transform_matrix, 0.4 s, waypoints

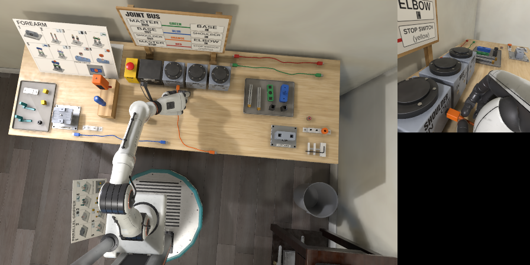R 711 -146 833, 52 -3 -85, 3 -100 6, 0, tips 24 52 155, 26 81 157, 9 61 104, -14 57 93, -30 55 84. Base. Camera 319 -272 2205, 14 1 -99, 5 -100 0
matrix: 0.854 0.028 0.520 0.711 0.053 -0.998 -0.034 -0.146 0.518 0.056 -0.854 0.833; gripper: 0.000; thumb: 0.024 0.052 0.155; index: 0.026 0.081 0.157; middle: 0.009 0.061 0.104; ring: -0.014 0.057 0.093; little: -0.030 0.055 0.084
base: 0.000 0.000 0.000

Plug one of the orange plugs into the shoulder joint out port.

matrix: 0.854 0.028 0.519 0.711 0.053 -0.998 -0.034 -0.146 0.517 0.056 -0.854 0.834; thumb: 0.025 0.056 0.154; index: 0.026 0.077 0.156; middle: 0.009 0.061 0.105; ring: -0.014 0.057 0.094; little: -0.030 0.055 0.085
